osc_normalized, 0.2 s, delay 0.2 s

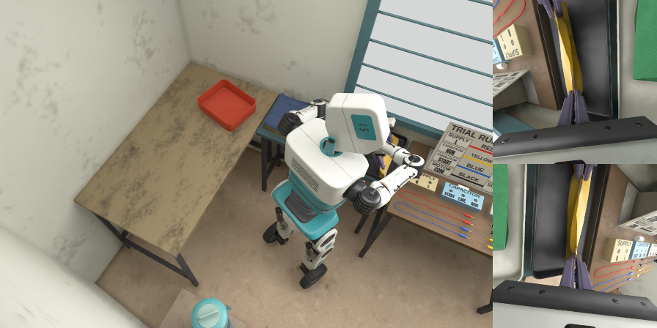R 456 -75 860, 26 -48 -84, 36 -76 54, 4. L 615 15 859, 25 -45 -86, -37 77 -52, 3. Base. Camera -673 -509 2596, 28 44 -85, 80 -59 -4

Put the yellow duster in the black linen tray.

[-0.016, 0.033, -0.048, -0.008, -0.003, -0.002, 0.93, -0.014, 0.036, -0.048, -0.007, -0.012, -0.002, 0.94, 0.000, 0.000, 0.000]
